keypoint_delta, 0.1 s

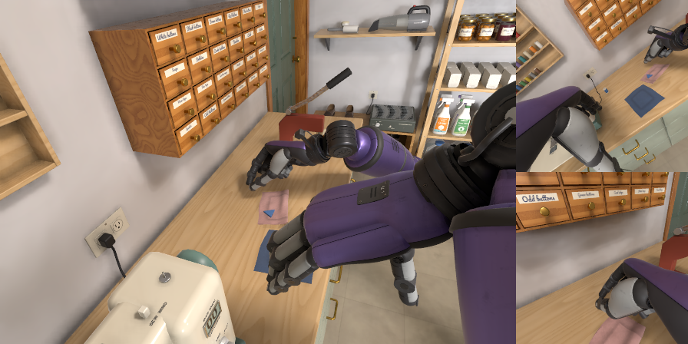R -60 594 800, -65 72 -23, -35 -2 94, 0, tips 27 85 214, 27 119 218, 11 79 109, -18 76 98, -39 73 89. L 112 433 307, 0 100 0, 93 0 -37, 168, tips 26 19 216, 37 -182 218, 7 -183 219, -22 -184 213, -49 -181 180. Camera 1538, -5 56 83, 100 8 0

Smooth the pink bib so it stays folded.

R530503494510505491508506491t502524489i503474493m500500500r500500499l501500500 L499501500500501501500500501
